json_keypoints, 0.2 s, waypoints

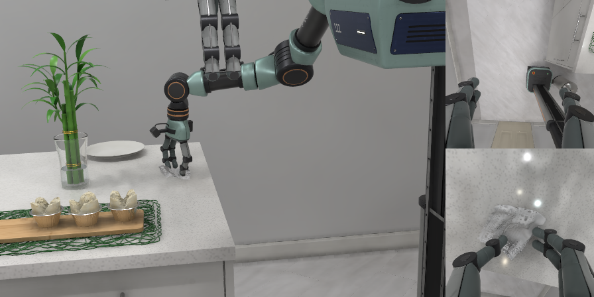R 438 -582 931, 7 -12 -99, 48 -87 13, 40, tips 0 -29 146, 12 28 147, -12 28 147. L 411 362 1334, 0 0 -100, 0 -100 0, 126, tips 0 75 145, 12 -74 147, -12 -74 147. Camera 485 1097 1415, -10 -96 -25, -99 12 -4
{"right": {"points": [429.8, -568.4, 1050.1, 423.3, -556.2, 927.2, 452.2, -608.1, 935.2], "thumb": [0.0, -28.9, 145.5], "index": [11.5, 28.4, 146.7], "middle": [-11.5, 28.0, 146.8]}, "left": {"points": [411.0, 361.6, 1454.3, 410.8, 288.6, 1334.3, 410.8, 434.7, 1334.3], "thumb": [0.0, 75.1, 145.4], "index": [11.5, -74.1, 146.5], "middle": [-11.5, -74.1, 146.5]}}

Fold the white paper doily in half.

{"right": {"points": [422.6, -554.5, 1048.2, 422.4, -552.9, 924.3, 449.5, -606.6, 939.1], "thumb": [0.0, -31.4, 146.0], "index": [11.5, 28.0, 146.7], "middle": [-11.5, 28.4, 146.8]}, "left": {"points": [411.6, 361.2, 1454.3, 411.2, 288.2, 1334.2, 411.2, 434.3, 1334.3]}}
